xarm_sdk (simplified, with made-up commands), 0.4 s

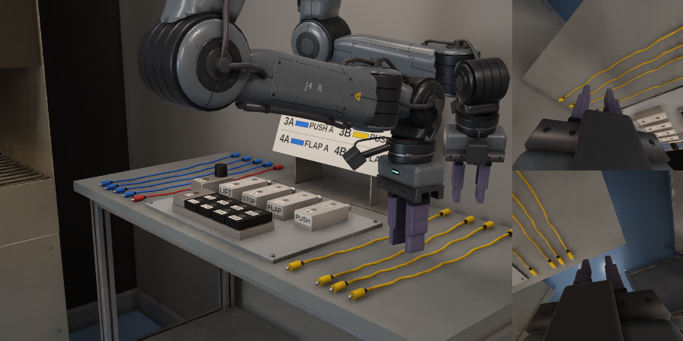R 204 -67 131, 1 0 -100, 59 -81 1, 28. L 312 142 147, 0 21 -98, -100 -4 0, 28. Base. Camera 172 -983 472, -20 95 -25, 98 21 -1
right.set_servo_cartesian([203.6, -66.9, 131.0, 179.6, -0.1, 36.3])
right.set_gripper_position(254)
left.set_servo_cartesian([311.9, 142.5, 146.6, -179.7, 12.2, -87.5])
left.set_gripper_position(256)
base.move(0.0, 0.0, 0.0)

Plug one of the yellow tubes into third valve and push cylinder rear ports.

right.set_servo_cartesian([183.3, -41.5, 117.3, 179.8, 3.9, 40.1])
left.set_servo_cartesian([337.2, 188.8, 113.2, -179.9, 25.0, -98.5])
base.move(-0.3, 0.0, 0.0)
